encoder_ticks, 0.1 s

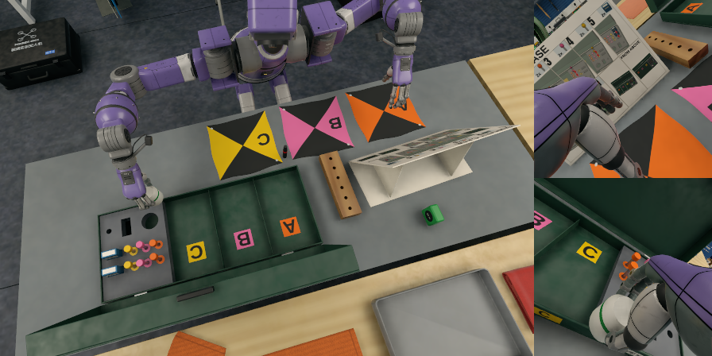R joints 142 93 -87 94 87 -72 7, 488 -520 127, 0 1 -100, 100 -9 -1, 49, tips 15 12 124, 24 76 125, 6 76 125, -11 43 56. L joints 122 118 -59 134 105 -71 10, 338 378 151, 0 0 -100, -98 17 0, 96, tips 15 12 123, 21 -106 124, 4 -106 125, -13 -107 122. Torso joints 257. Base. Camera 892 -209 1022, -37 8 -93, 26 97 -2
3668,3101,1057,3116,3038,1229,2123,49,15,12,124,24,76,125,6,76,125,-11,43,56,3434,3390,1379,3575,3240,1243,2166,96,15,12,123,21,-106,124,4,-106,125,-13,-107,122,257,0,0,2048

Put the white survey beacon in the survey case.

3645,3030,1057,3015,2992,1252,2165,34,16,33,121,23,65,123,6,67,123,-11,43,56,3435,3390,1379,3575,3240,1244,2165,96,15,12,123,21,-106,124,4,-106,125,-13,-107,122,257,0,0,2048
